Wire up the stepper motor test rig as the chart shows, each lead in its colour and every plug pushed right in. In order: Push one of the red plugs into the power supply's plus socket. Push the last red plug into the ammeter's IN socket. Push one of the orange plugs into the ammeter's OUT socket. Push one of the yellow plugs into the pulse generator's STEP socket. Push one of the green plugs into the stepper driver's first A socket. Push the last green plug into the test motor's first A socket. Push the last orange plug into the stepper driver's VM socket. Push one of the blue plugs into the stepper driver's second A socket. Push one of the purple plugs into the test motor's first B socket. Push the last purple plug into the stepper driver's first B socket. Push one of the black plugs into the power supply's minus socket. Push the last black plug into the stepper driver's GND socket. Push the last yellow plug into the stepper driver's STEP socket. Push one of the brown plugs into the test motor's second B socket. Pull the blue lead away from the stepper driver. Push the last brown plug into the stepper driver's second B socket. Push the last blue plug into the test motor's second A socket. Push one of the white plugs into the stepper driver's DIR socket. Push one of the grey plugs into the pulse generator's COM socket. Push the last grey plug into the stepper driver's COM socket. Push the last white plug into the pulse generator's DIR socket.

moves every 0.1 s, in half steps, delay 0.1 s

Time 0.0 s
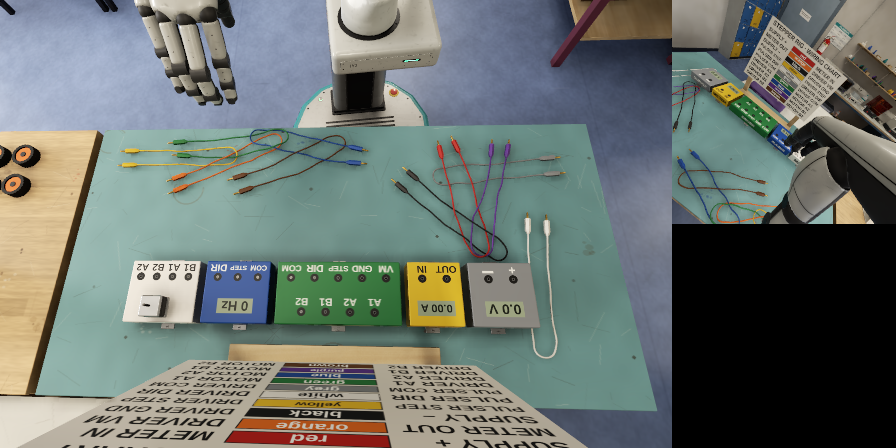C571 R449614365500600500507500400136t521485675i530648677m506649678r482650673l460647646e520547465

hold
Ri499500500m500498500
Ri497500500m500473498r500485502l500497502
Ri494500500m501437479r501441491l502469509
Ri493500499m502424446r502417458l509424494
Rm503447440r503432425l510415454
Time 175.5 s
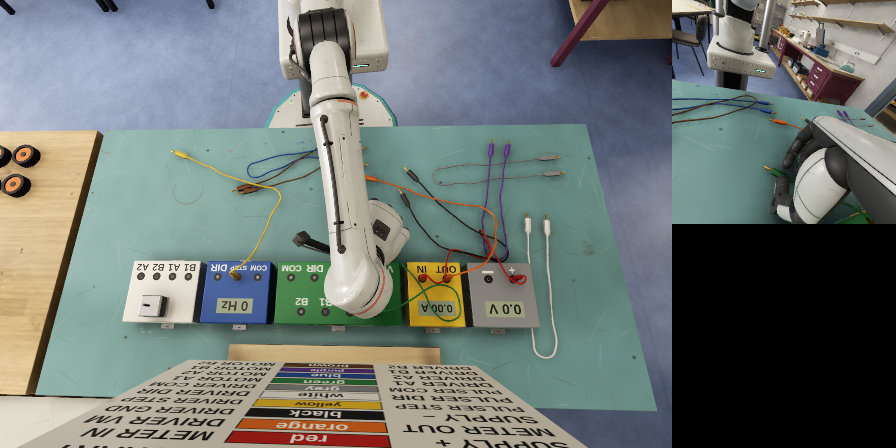C571 R504694310480597514556500583005t524548655i525586657m509562606r486557593l469556584e491618372

R498506502
R500502502
hold
hold
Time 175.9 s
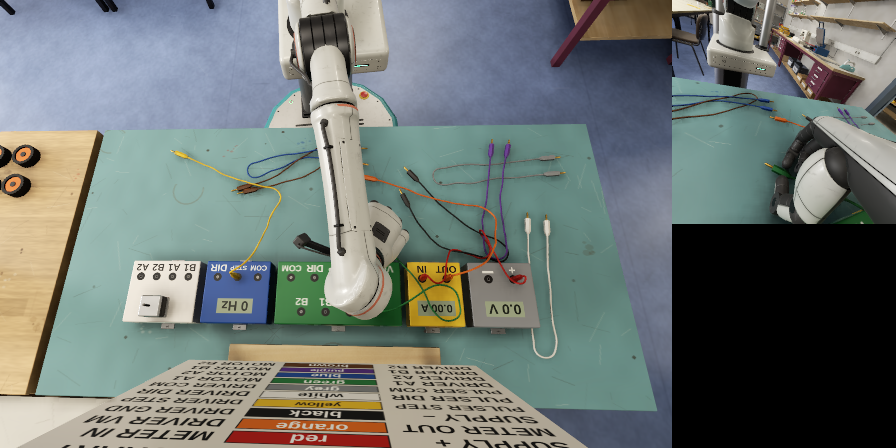C571 R505695309480597514556500583004t525548655i525586657m509562606r486557593l469556584e491619372

Rt499503500i500497500
Rt499505500i500495500
Ri501495500
Rt500504500i501495500
Rt500503500i500495500
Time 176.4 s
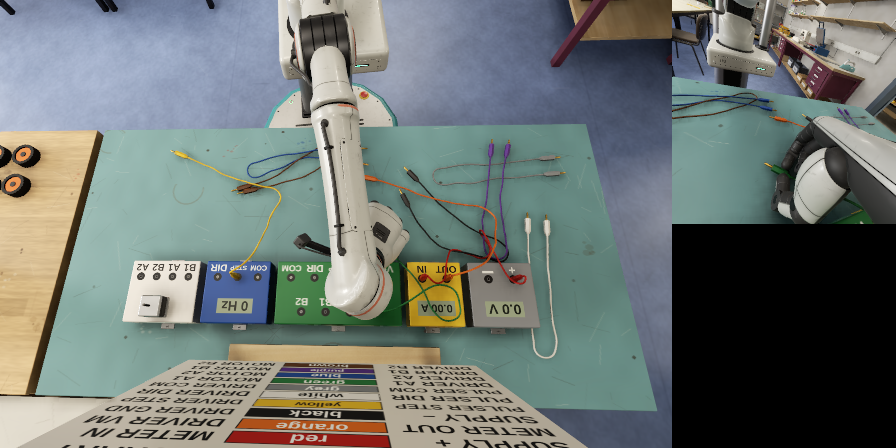C571 R505695309480597513556500583000t524552655i526581657m509561606r486557593l469556584e491619372

Rt500500499i500498499m500500499
Rt501502498i501497497m500500496r500500496l501501497
Rm500499495l501501496
Rt501504499i501496499m500500495r500500496
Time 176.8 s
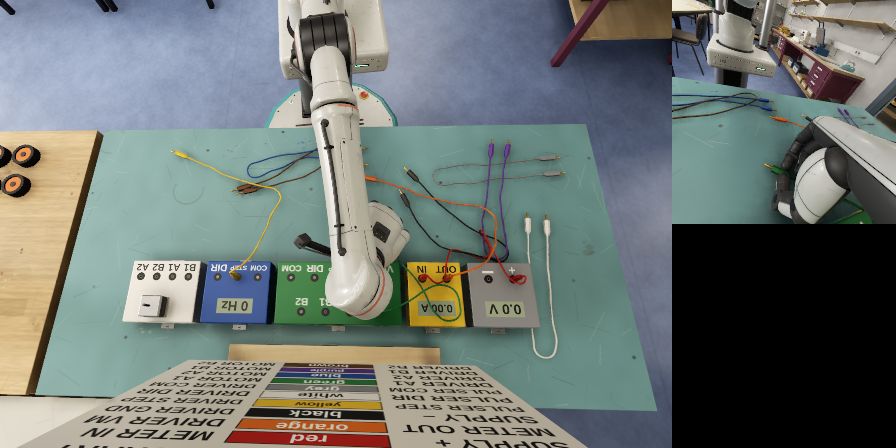C571 R505696309480597514556500583000t524552654i526579656m509562603r486557591l470556582e491619372

Ri500497500m500500495r500500496l501501497
Rm500500495r500500496l500501497
Rm500500496r500501496l500501497
Rm500500496r500501496l500501497
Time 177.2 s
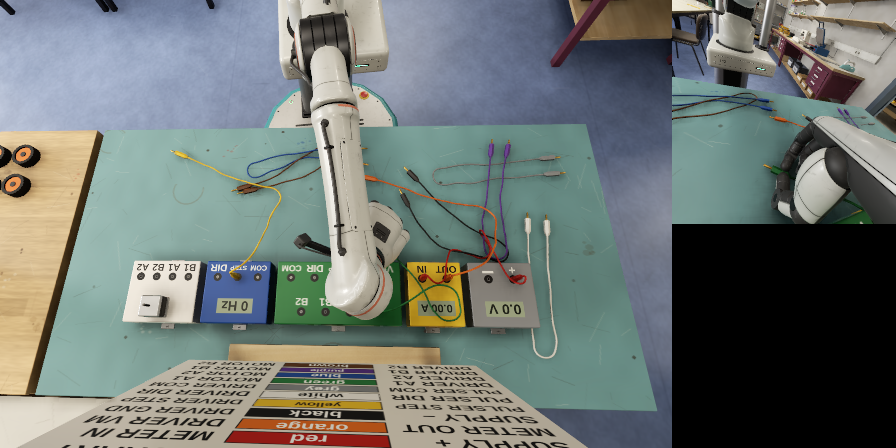C571 R505695309480597513556500583000t525553654i526578656m509561596r486557586l470558578e491619372

Rm500501497l500501497
Rm500501497r499501497
hold
Rm500501499r500502499l500500499
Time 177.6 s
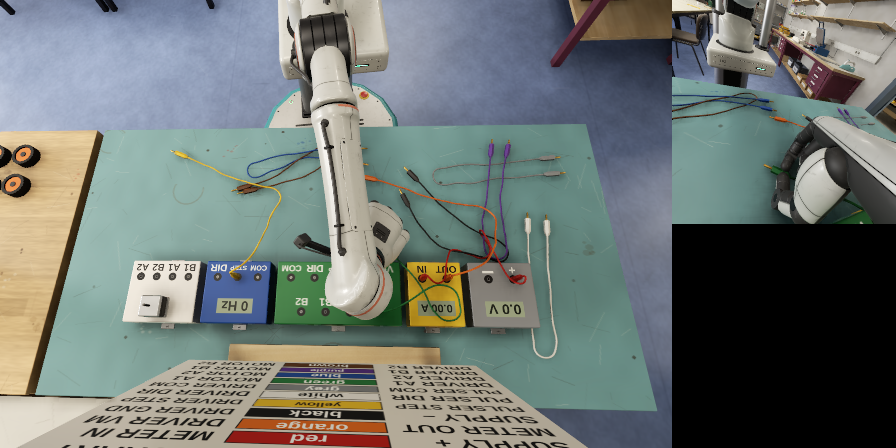C571 R505695309480597513556500583000t525553654i526578656m509562592r486558582l469559575e491619372

R497500504
R497492506
R495484507
R495480505
R495480505l501500500
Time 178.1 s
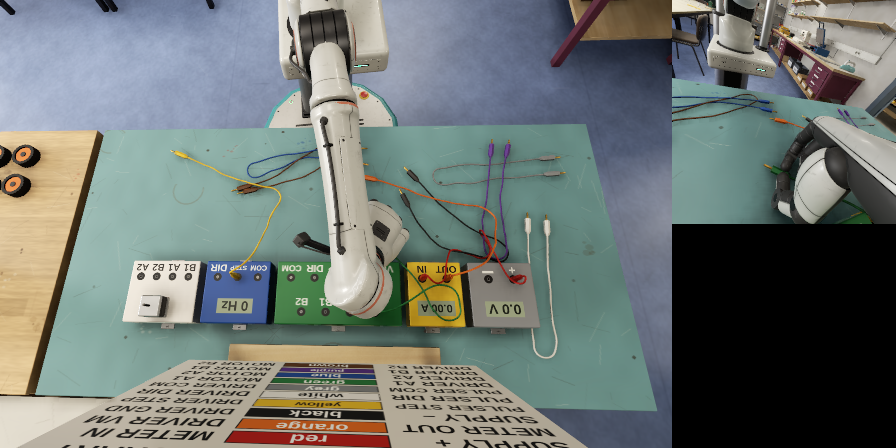C571 R504693310480597513556500583000t525553654i526578657m509563592r486560582l469559574e490616372

R495480505t500502499i500498499m500500502r499500501l501499501
R495480505m500500503r499499502l501499502
R497488506m500499503r500499503l501499503
Rm500499503
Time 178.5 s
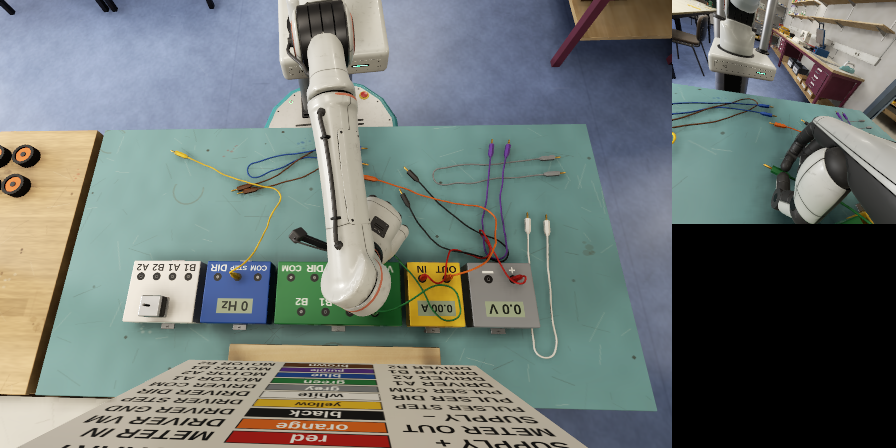C571 R503690310480597513556500583000t525553654i526579657m509563594r485559583l469558576e490613373

R499498504
hold
R499496504t500503499
R499486508500500498500t500505498i501496498m500501498r500501498l500500499
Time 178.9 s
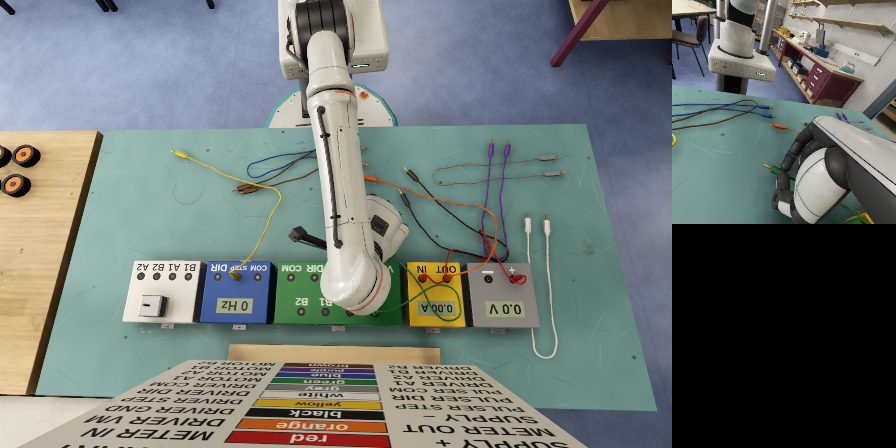C571 R503689311480597514556500583000t525553654i526579657m510562596r486559585l470557577e490613373

R498472514499498494500m500501496r500501497l500501497
R499452518498498489500t501506498i501495498r500501496
R501436520498498488500m500501496l500501497
R501426520495496483500t501506497i501494497r499501497l500501498
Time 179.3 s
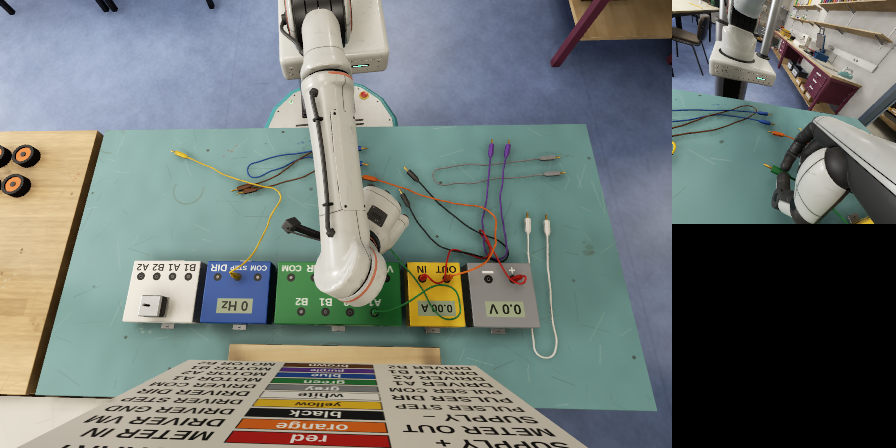C571 R504680314486598512554498584000t525554655i526579657m510563591r486560581l469558574e488602377

R503420519490496478500t501507496i501493496
R506420515488496476500t501509496i502492496
R506422511486496475500t501510495i502491496
R508428503484496477500i502490495
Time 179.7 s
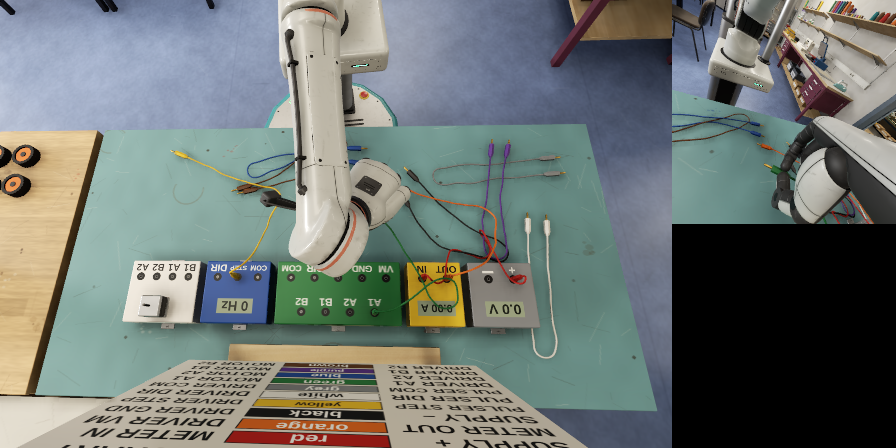C571 R506663316503600501551497586000t525554655i527578657m510564590r485560580l469559573e485585385

R512430500482496477500t501511494i501489495
R512434498481498479500r500501500
R511436496481498479500
R510438491479496478500
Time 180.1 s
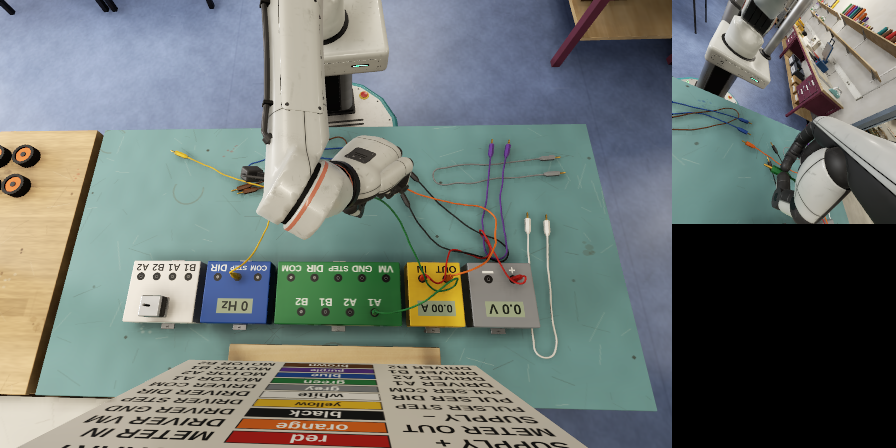C571 R510649314520597487549502587000t524554655i526578657m510564590r486561580l469559573e482575393

R508444489479496478500t501508496i502492496m500500499r500501499
R506444487479498478500t501505497i501495497l500500499
R507444483479498480500t501506497
R508448479477498480500
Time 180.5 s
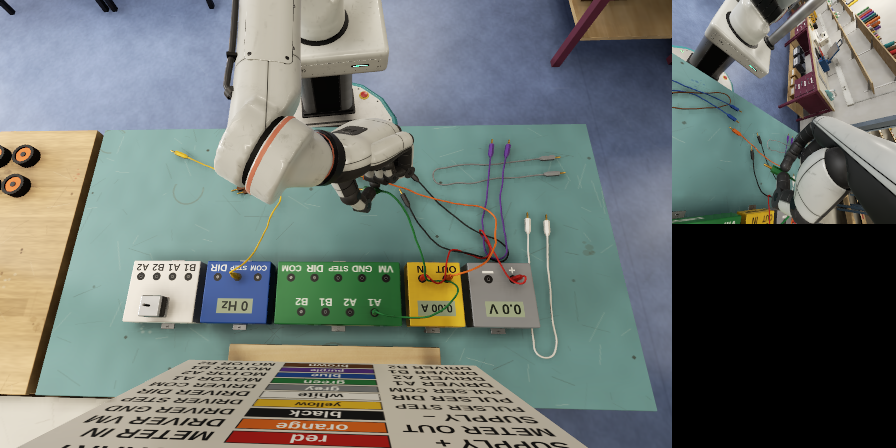C571 R513636309535590473547508588000t525554655i526578657m510564589r486562579l468559572e479570399

R508450477477500480500i501495498l501500500
R506452475477500480500i501494497
R507454471475500482500t501508496i501493497
R505456468475500482500t501509495i502492496
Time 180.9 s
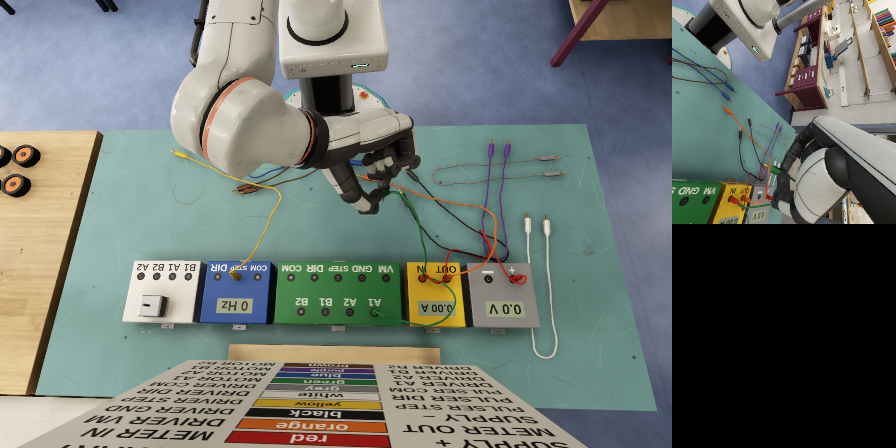C571 R516625302547577458549516586000t525554655i526578657m510564589r486562579l469559572e477567402

R503456470475502480500t501510495i502491496
R501456468475502480500t501511494i502490495
R500458464475502482500t501512494
R497464459475504482500
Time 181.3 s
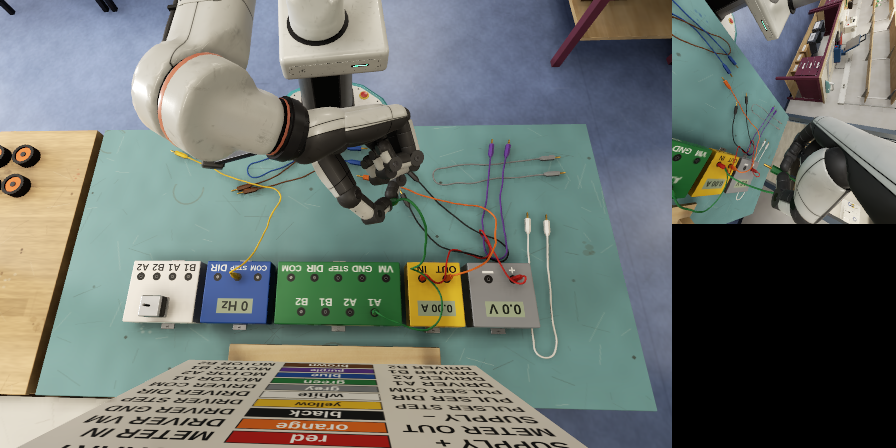C571 R517614293557561445552524582000t525554655i527578657m510564589r486562579l469559572e475566403

R495468457475506482500
R494468454473506481500
R492470450473508481500
R485474445475510482500
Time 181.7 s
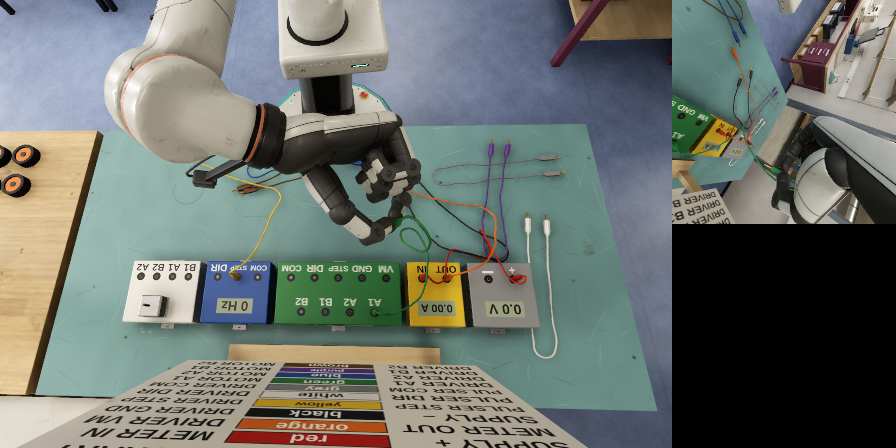C571 R517607282562542433559531574000t525554655i527578657m510564589r486562579l469559572e473567402

R477478441474510484500
R470482438474512484500
R466486439477514482500
R455492442477516482500
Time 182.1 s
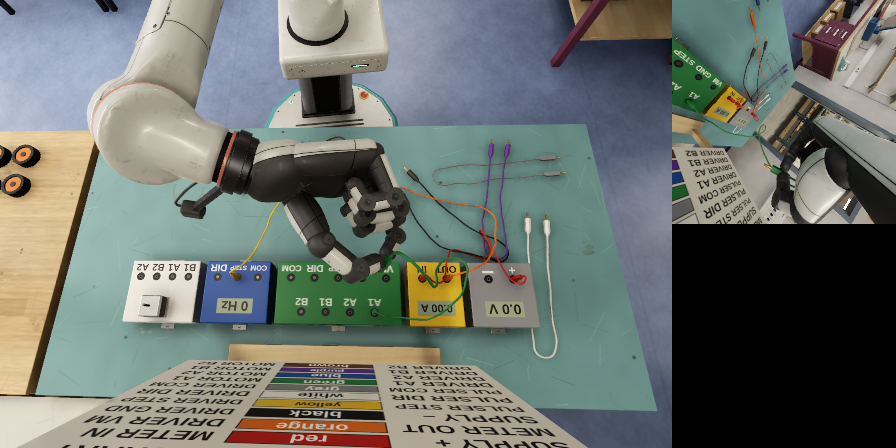C571 R511601267560522423569534564000t525554655i527578657m510564589r486562579l469559572e469572398

R448500445479518482500
R442504448481520483500
R437512451484522485500
R434518456486522487500
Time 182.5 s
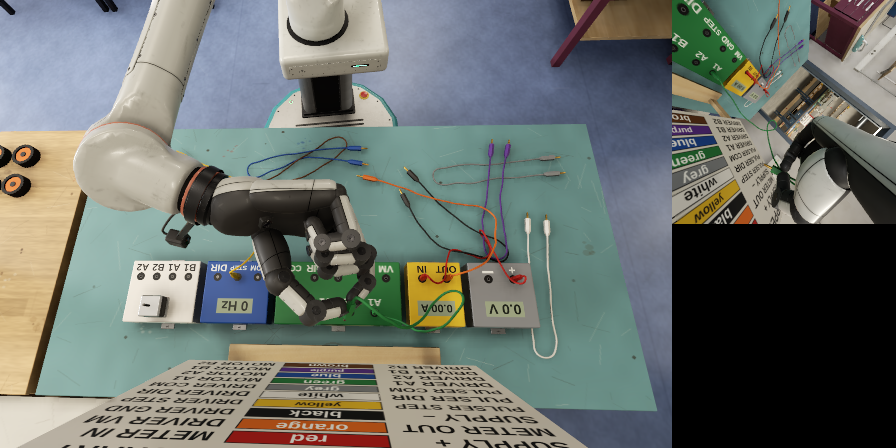C571 R498601254551505414581533549000t525554655i527578657m510564589r486562579l469559572e464576395

R431524464488522488500
R428526472492524488500
R425528477494524489500
R428532484495522491500
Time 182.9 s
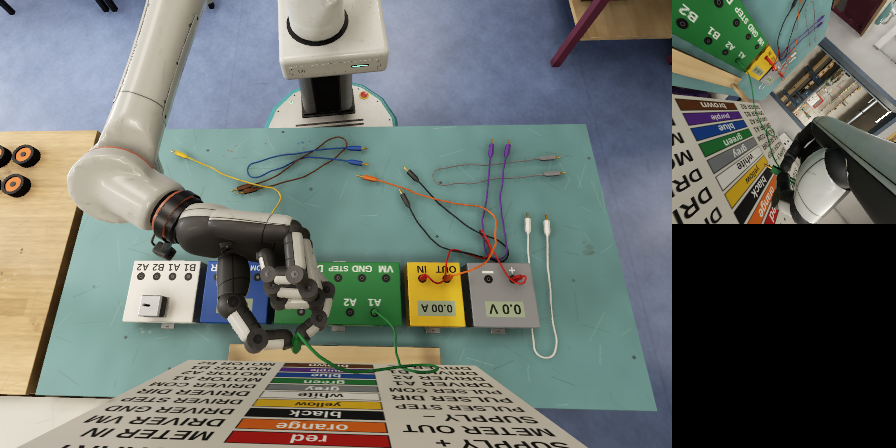C571 R482605247536495407590528533000t525554655i527578657m510564589r486562579l469559572e460578394

R427536490499520492500
R426534494501518494500
R424534495503516496500
R425532500502512498500
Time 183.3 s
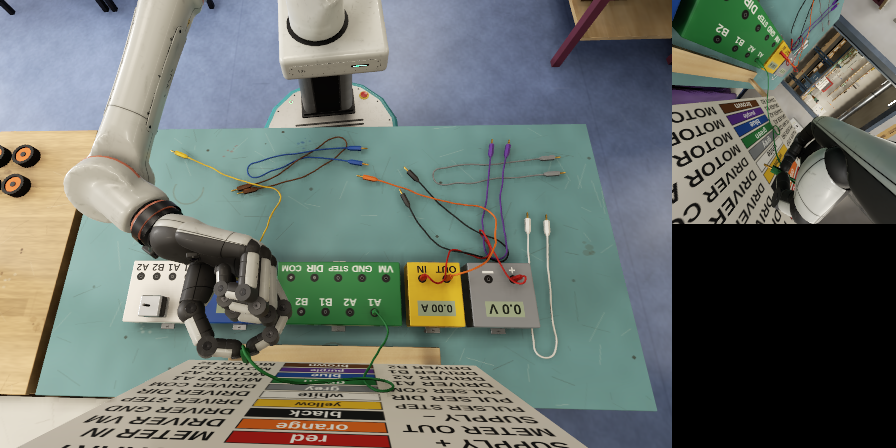C571 R464613244523494403595523522000t525554655i527578657m510564589r486562579l469559572e455580394

R428534508504510499500
R427534514507512497500t501509495i501493496
R428534516507512497500t501506497i500496498
R432536519507512497500i501495498
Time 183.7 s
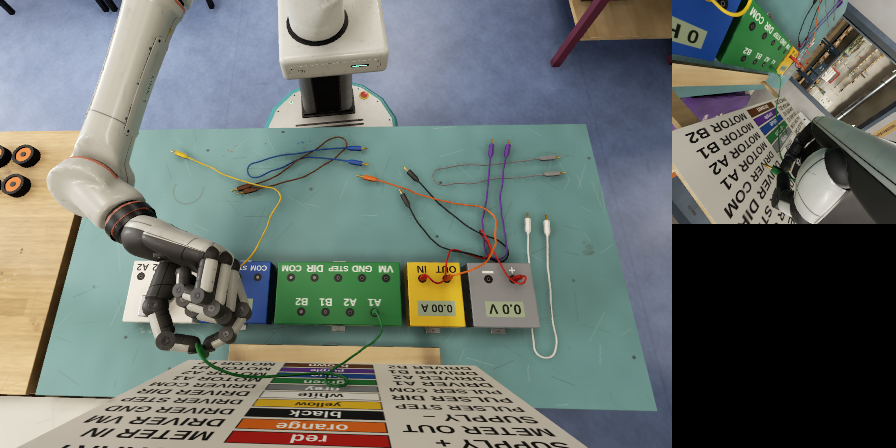C571 R448621246516498401597521515000t525554655i526578657m510564589r486562579l469559572e449582395

R433538523507512497500i501496498
R434534529507510497500i501495497
R435534534509510497500i500495498
R437534536509512495500
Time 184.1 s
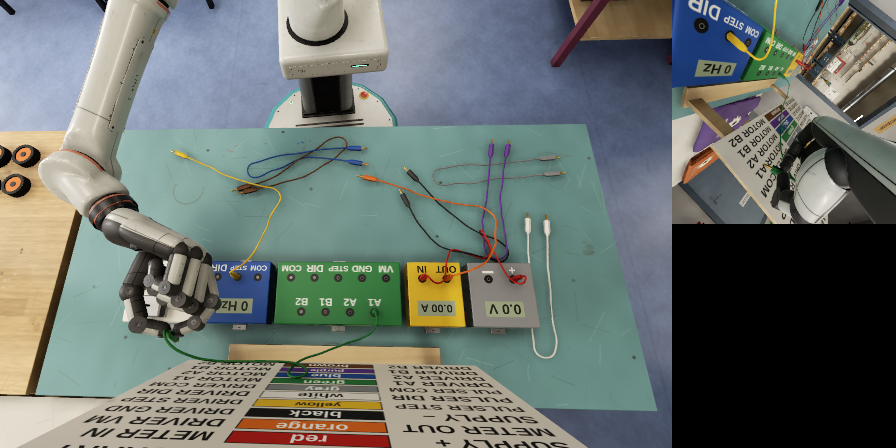C571 R432630252508503400598518508000t525554655i526578657m510564589r486562579l469559572e444582398

R439532538509512495500
R440536543509512495500t501508496i501494497
R446538544509510493500t501506496i501495497
R452542547509510493500t501506497i501495498
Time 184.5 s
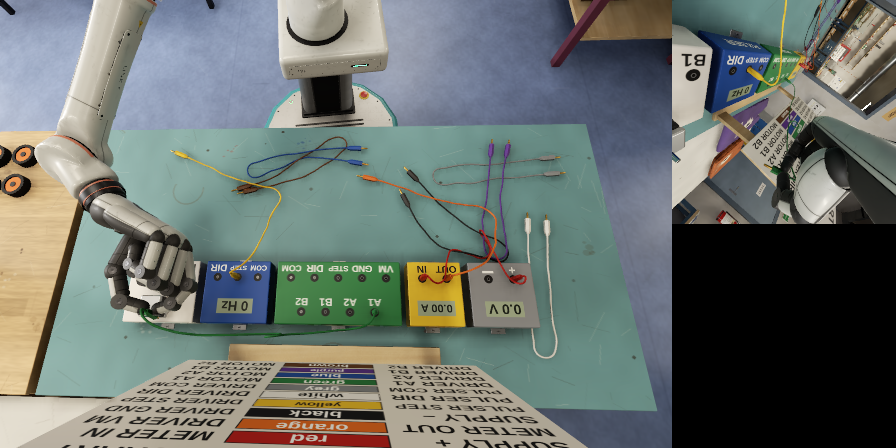C571 R418639261500509400599513501000t525554655i526578657m510564589r486562579l469559572e440580402

R457542550511510494500
R462544555512510492500i501495498
R464548557512510492500t501508496i501494497
R468552556512510492500t501509495i501493496
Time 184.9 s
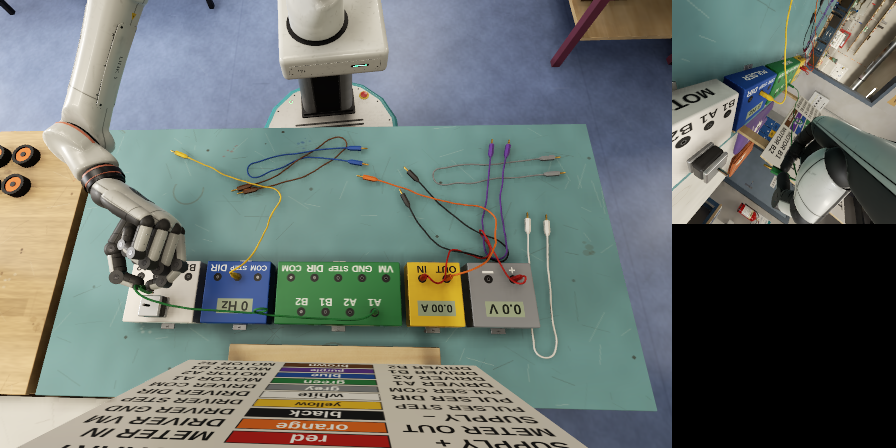C571 R409650272493518402600507494000t525554655i526578657m510564589r486562579l469559572e437579406

R475550551512508492500t501510495i501492496
R485548538510506491500t501509495i501493496
R494544525507504493500t502510495i502492496
R498538514507502495500t501509495i501493496
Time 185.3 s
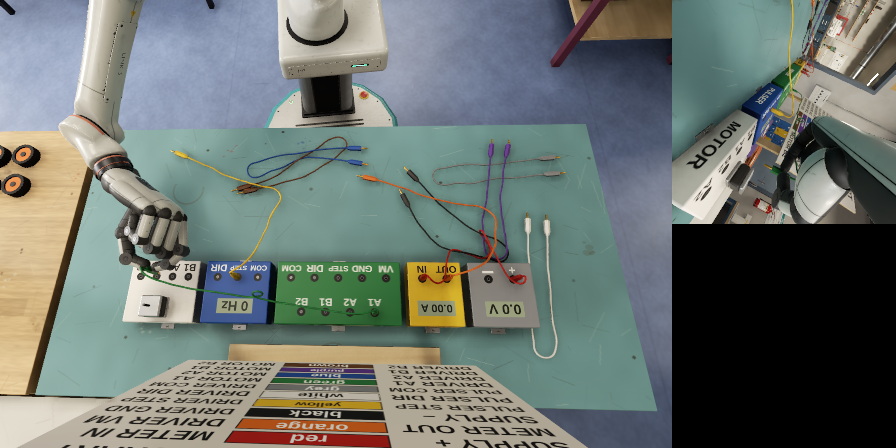C571 R404662281489525404599501489000t525554655i526578657m510564589r486562579l469559572e434579408

R499524508t501506497i501496498
R501510504
R502502502502500500500
hold
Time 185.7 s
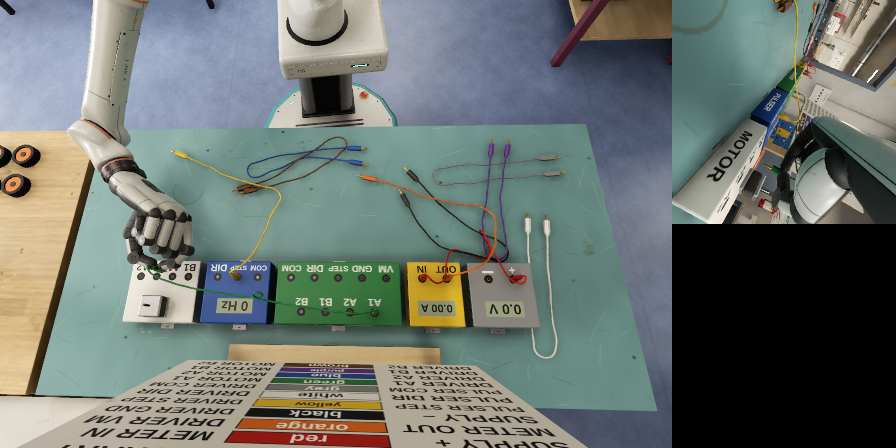C571 R404666282490527404599500489000t525554655i526578657m510564589r486562579l469559572e433581407

hold
R502496502
hold
R504496503
R504494503
hold
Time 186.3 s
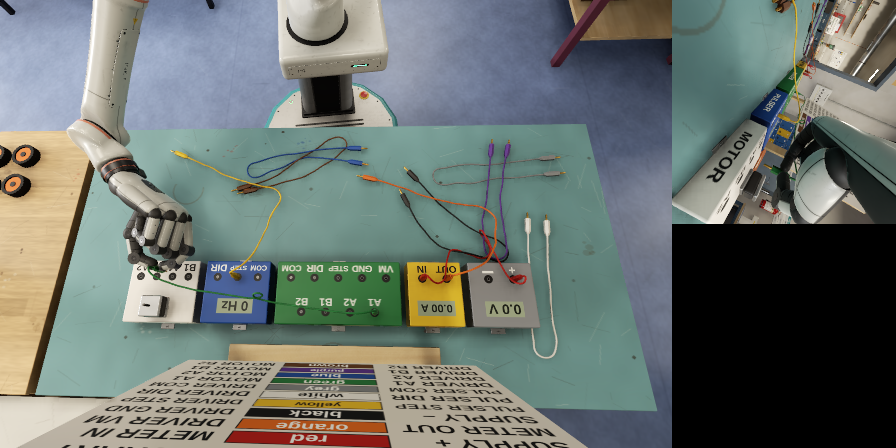C571 R404666282490527404599500489000t525554655i526578657m510564589r486562579l469559572e433580407

hold
R502498502
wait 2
R502500500
hold
R502502498
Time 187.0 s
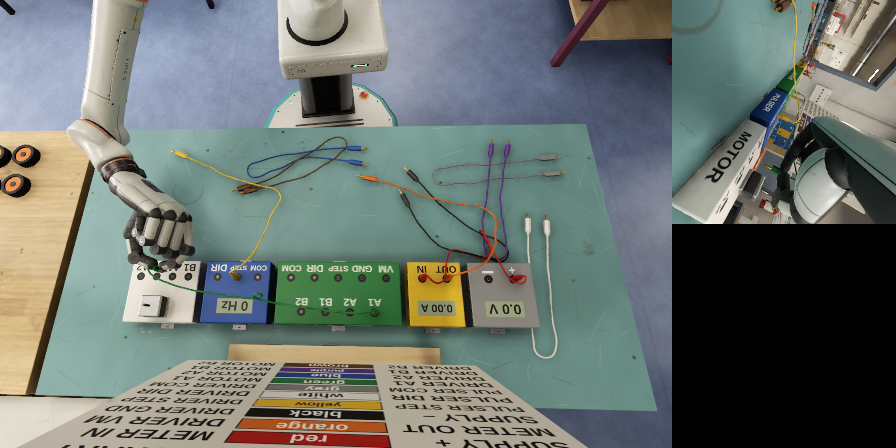C571 R405666281490527404599500489000t525554655i526578657m510564589r486562579l469559572e433581407

R502504498
R503508496
R501510496498500502500
R502512498
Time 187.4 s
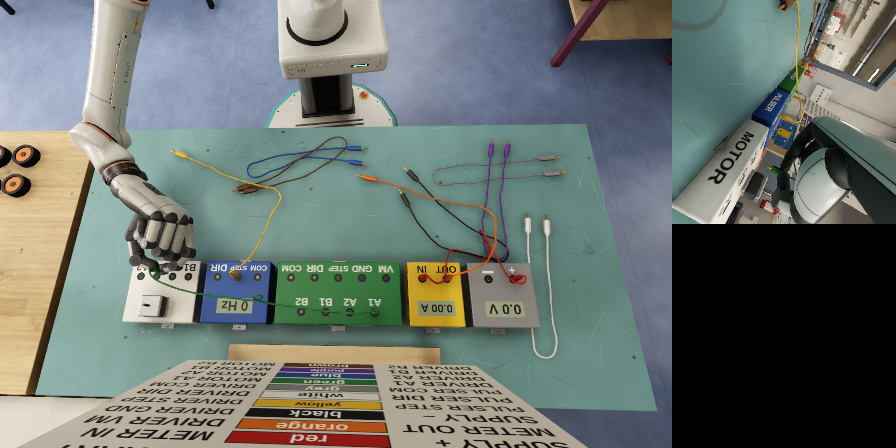C571 R405668280490527404599501489000t525554655i526578657m510564589r486562579l469559572e433582406

R502512502
R502508502
R500506502
hold
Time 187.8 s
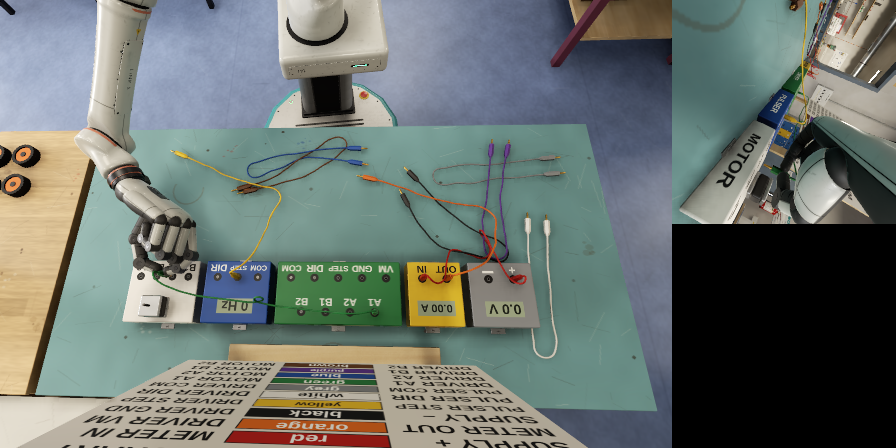C571 R405670280490526404599501489000t525554655i526578657m510564589r486562579l469559572e432584405

R502502502
R501502504
R501502504
R502502502
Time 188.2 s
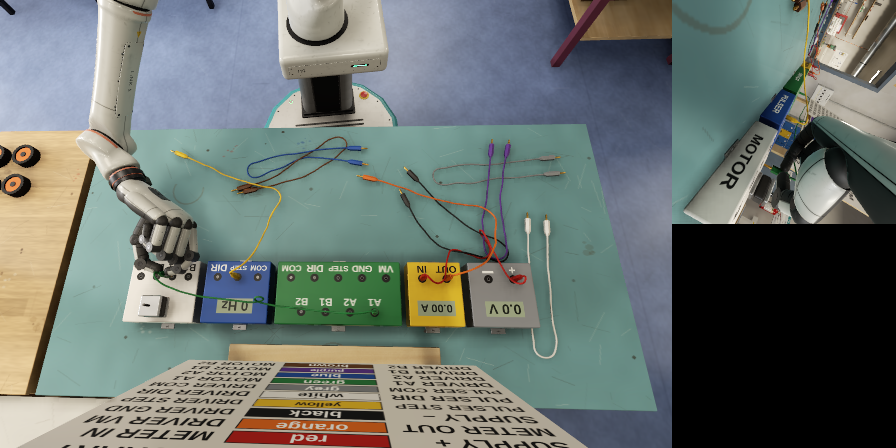C571 R404672280489526404599501489000t525554655i526578657m510564589r486562579l469559572e432584405

R502502502
R502504502
R500504500
R502504500
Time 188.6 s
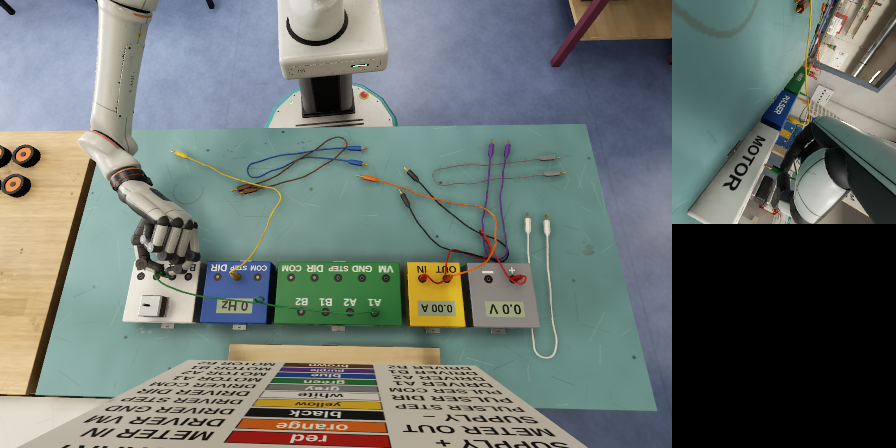C571 R405673280489526404599501489000t525554655i526578657m510564589r486562579l469559572e431585404

R502502502
Ri500495498
R502500502t502508496i501494497
Rt502509495i502493496
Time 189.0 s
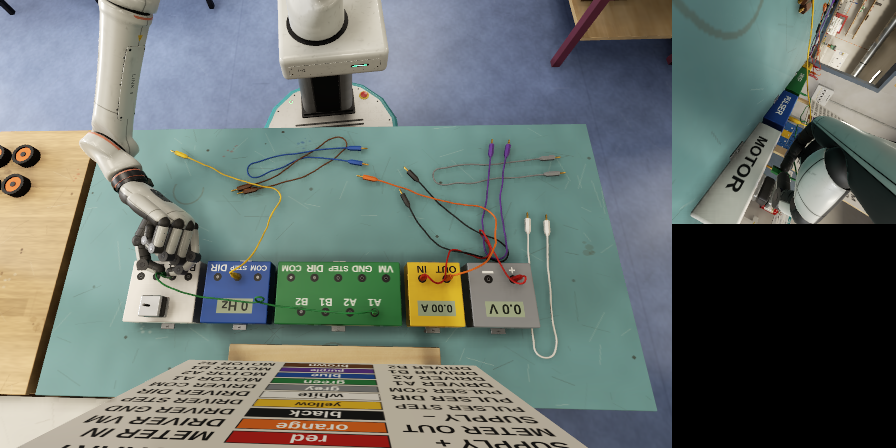C571 R404673280489526404599501489000t524554655i526578657m510564589r486562579l469559572e431585404

Rt502510495i502492496
Rt502511494i501491495
R502500502t503516491i502486492m500500501r500499501l501500501
Rt504521488i504481489
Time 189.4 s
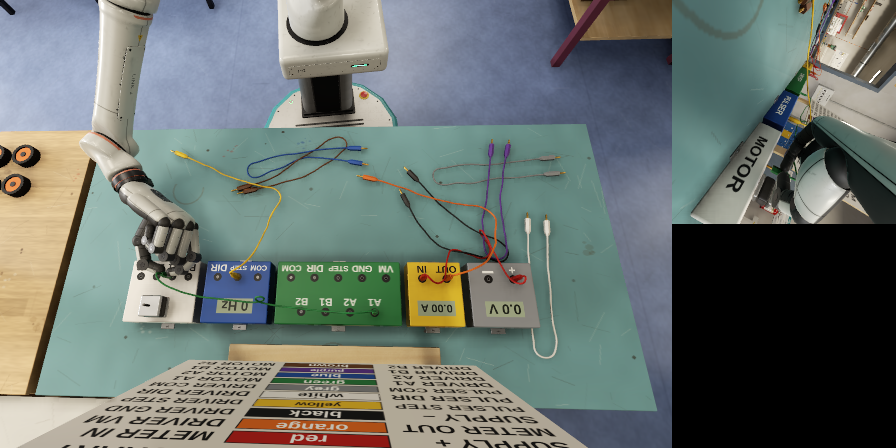C571 R404674280489526404599501489000t524554655i526578657m510564589r486562579l469559572e431585404

R504502503t504520489i504482490
R502506502t504522487i504480488r500501499
R502508502m500500499
R502508502
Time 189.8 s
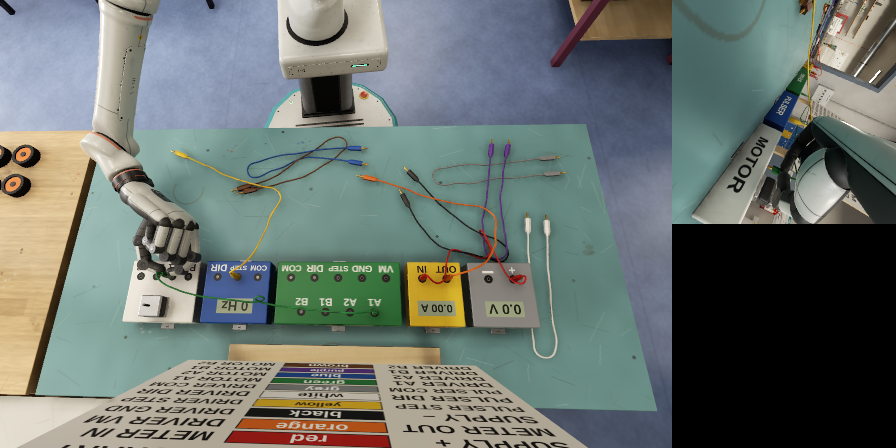C571 R404674280489526404599501489000t524554655i526578657m510564590r486561580l469559573e431586404

R503510505
R504512503
R502514502
R504514503
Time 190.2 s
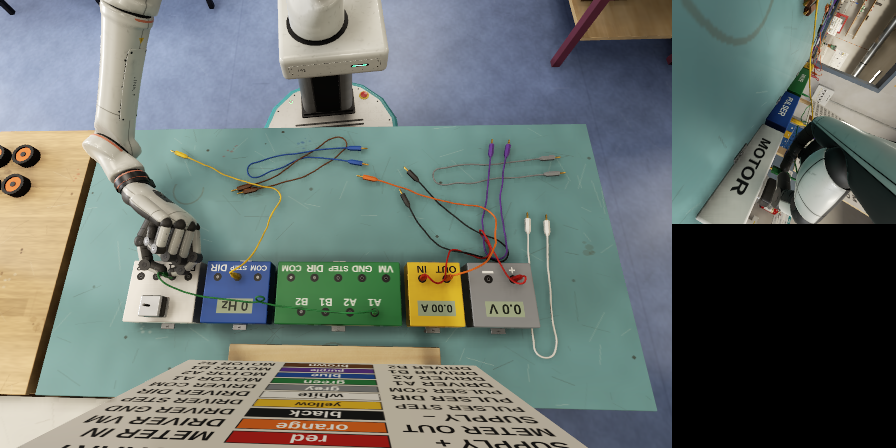C571 R405675280489526404599501489000t524554655i527578657m510564589r486562580l469559573e431586403

R504514503
R501512504
R501510504
hold
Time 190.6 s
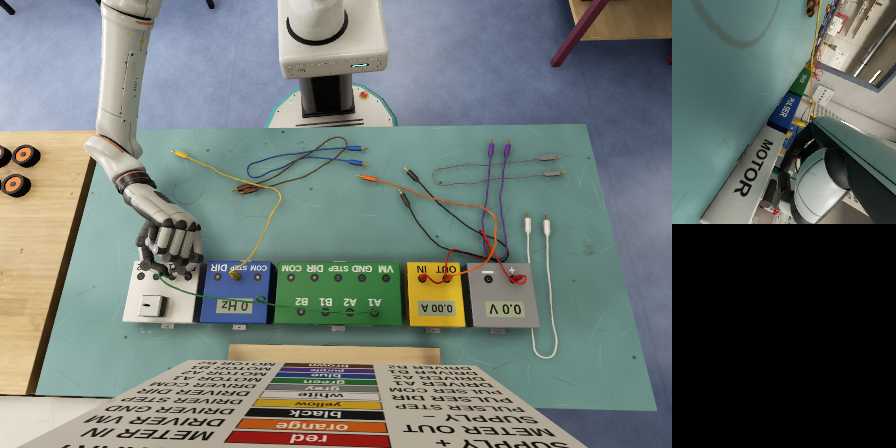C571 R405676280489526404599501489000t524555655i527578657m510564589r486562580l469559573e430587403

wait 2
Rt505518490i503484491m500501500l500500499
R504504503t504514493i502488494r499500499
R504500503t504511494i501491495
R504498501t504509495i501493496
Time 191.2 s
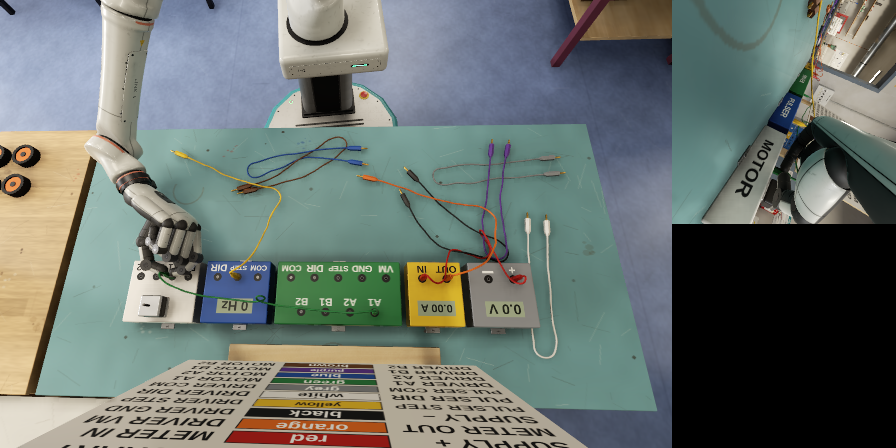C571 R405676280489526404599501489000t524554655i527578657m510564589r486561579l468559572e431587403

R502498500t503507496i500495498
R502494502t503507496i501496498
R502494502t503506497
R502492502i500497499
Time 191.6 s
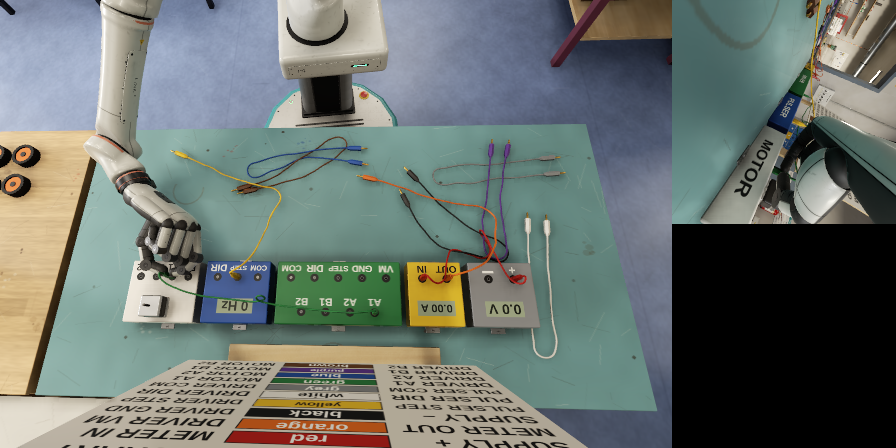C571 R405676280489527404599501489000t525554655i526578657m510564589r485561579l468559572e431586403

Rt501504498i500498499m500499501r500500501l501500501
Rm500499503r500499502l501499502
Rm499499504r500499503l501499503
hold
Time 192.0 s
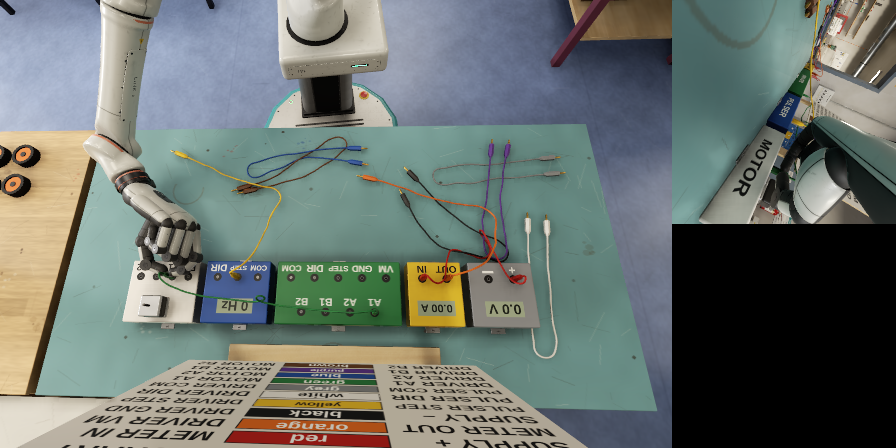C571 R405676280490526404599501489000t526553655i526578657m510563591r485561581l469559573e431586404

Rt500503498m500500501
R502498500t500501500i500499500m501500499r500500499l500500499
R504500501t500499500i500501500
Rt500498500m500500499
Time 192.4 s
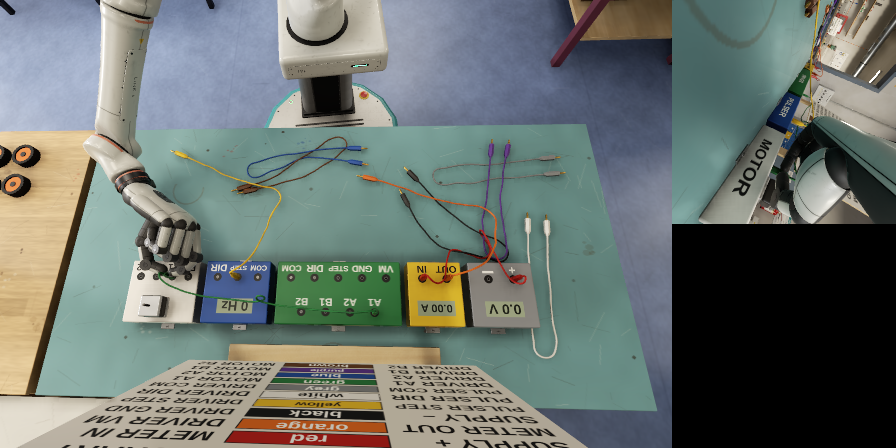C571 R405676280490526404599501489000t526553655i526578657m510563592r486560582l469558574e431586403

R502500502t500498500i500503500
R501498508t500497500i499503500
R502496514t500496500i499504500
R504492523t500498500i500504500m500499504r500499503l501500502
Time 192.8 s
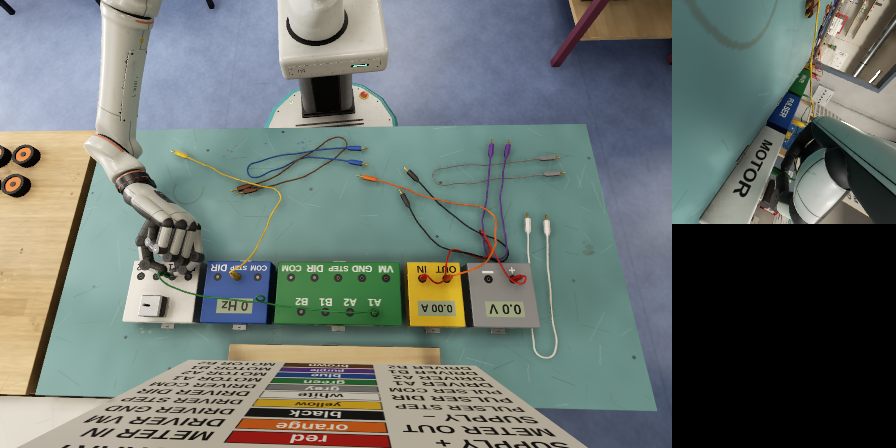C571 R405676281489526404599501489001t526550655i526581657m509563591r486560581l468558574e431586404

R507488532t499500500i500502500m500499508r500500505
R506480536m499499510r500499506l501498507
R506476537m499500508r500500505l500499505
R506472536m500499504r500499503l500500504
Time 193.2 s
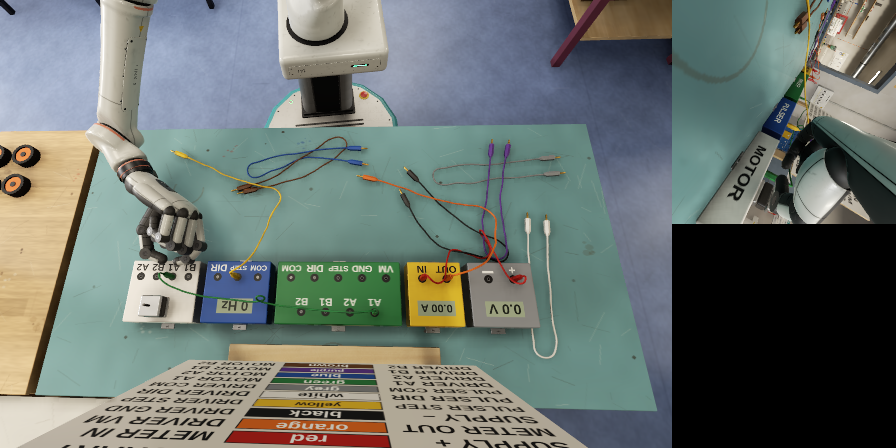C571 R406673288489526404599501489003t525549655i526584657m509561600r486559587l469557579e432580408

R507470534m500500503r500500503l501500502
R506474527i500500499m500501503r500500503l501500502
R505478521r500500503l500500502
R502486511r500499502l500500502
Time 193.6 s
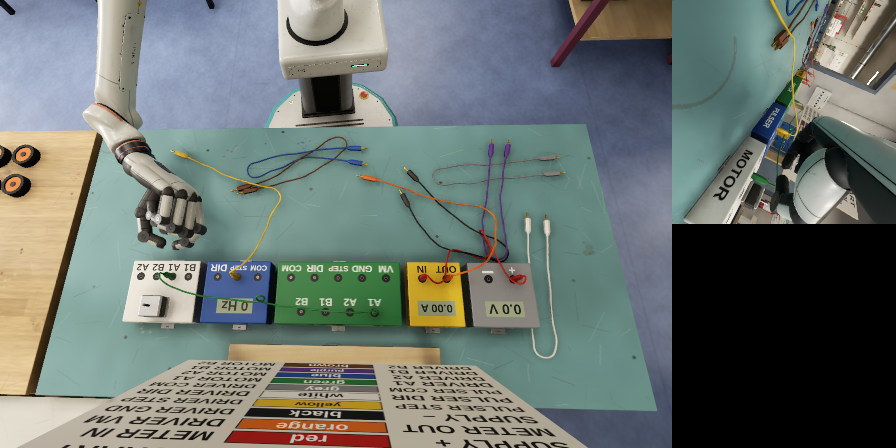C571 R407667294489526404599501489003t525549655i526584657m509562605r486559591l469557582e434575413

R501494504
Rr500499501l501499501
Rr500499501l501499501
Rr500499501
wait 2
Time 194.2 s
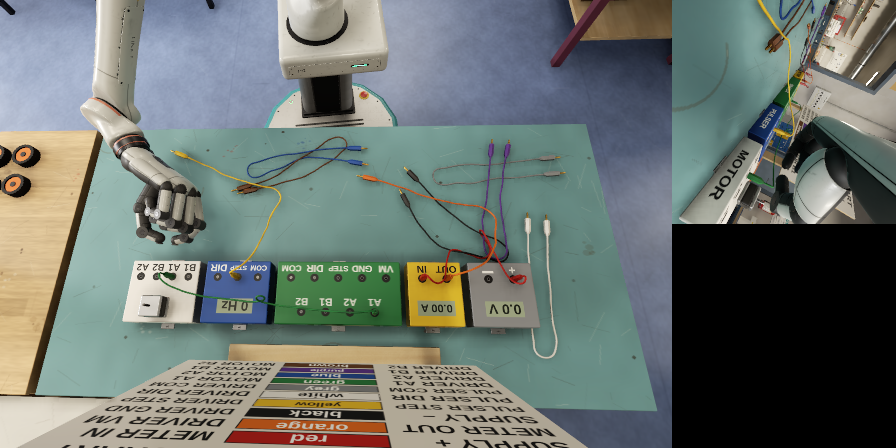C571 R407667295489526404599501489003t525549655i526585656m509562605r486557594l470556584e434574413

hold
R500500502
hold
R502498502
hold
B498503500
B491512500
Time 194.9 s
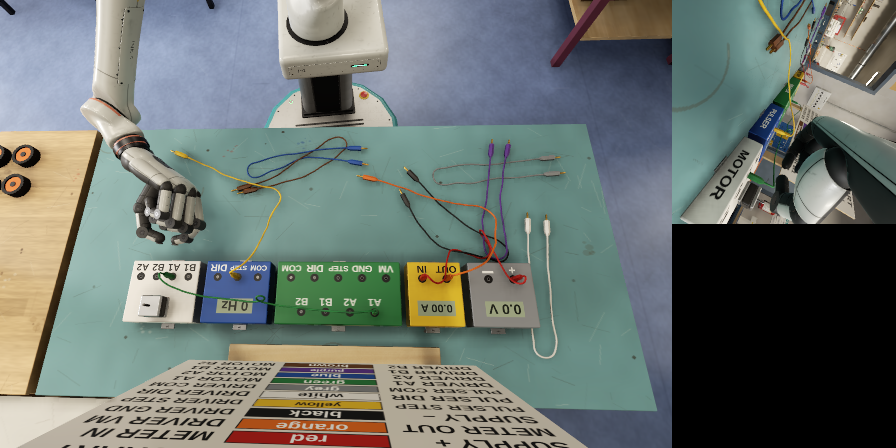C571 R407667295489526404599501489003t525549655i526585656m509562605r486557594l470556584e435574414

R504496503 B482525500
B474536500
B469542501
B469542501
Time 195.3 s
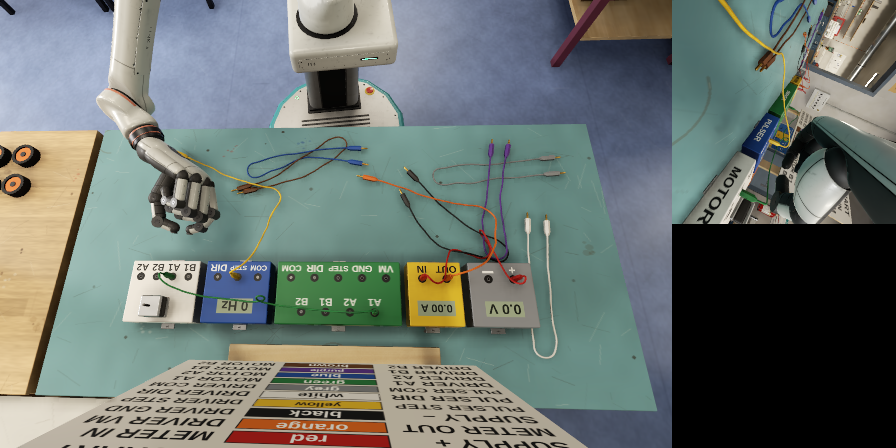C571 R419667305490526404599501490003t525549655i526585656m509562605r486557594l470556584e448574425

B470541500
B475534500
B483523500
B492511500
